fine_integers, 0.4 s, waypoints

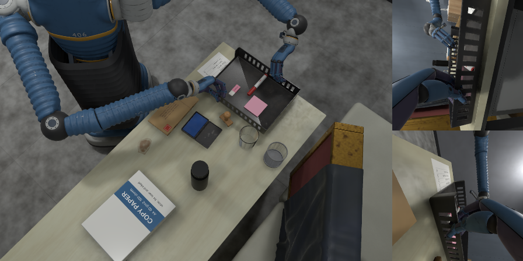R 361 577 49, 25 59 -77, -80 58 19, 7, tips 15 30 144, 23 52 143, 6 51 143, -10 52 138. L 282 871 45, 62 17 -76, -47 86 -19, 0, tips 15 -41 143, 24 -55 142, 6 -53 142, -10 -52 137. Camera 1102 430 1486, -38 3 -93, 6 100 0
36100,57730,4902,-10841,23123,6235,678,1527,2972,14405,2329,5161,14270,585,5140,14252,-1040,5156,13802,28226,87069,4463,-6788,23426,-114,0,1520,-4100,14275,2374,-5525,14171,615,-5310,14163,-1012,-5218,13745

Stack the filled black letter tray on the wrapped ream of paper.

36123,57729,4891,-10831,23126,6216,0,1809,6790,13723,2014,3598,13395,589,4357,13741,-1046,4679,13531,28228,87086,4481,-6822,23422,-73,0,1820,-6996,13675,2050,-3840,13444,563,-4300,13608,-1048,-4799,13560
